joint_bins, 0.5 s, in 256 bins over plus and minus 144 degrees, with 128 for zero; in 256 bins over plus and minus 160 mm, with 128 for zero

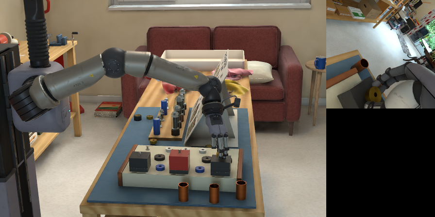R joints 119 -7 6 51 -43 -70 102, 640 -172 114, 1 -1 -100, 23 -97 2, 22, tips 11 20 105, 20 55 105, 5 54 104, -9 36 47. Torso joints 730. Base. Camera 664 -1568 718, -13 94 -31, 99 13 -3

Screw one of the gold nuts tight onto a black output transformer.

138 144 135 150 113 160 93 107 128 124 128 128 132 128 128 133 128 128 126 133 128 128 128 128
